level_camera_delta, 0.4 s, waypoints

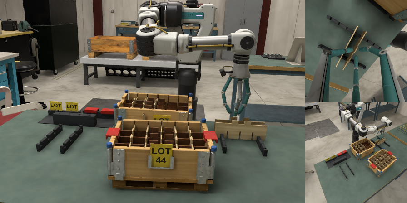R 344 399 1109, 0 100 0, 12 0 99, 25, tips 0 -19 200, 16 9 199, -16 9 199. Base. Camera 507, 1 31 95, 100 -2 0

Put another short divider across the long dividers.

R500509501500500500500t500500500i500500500m500500500 B500500500
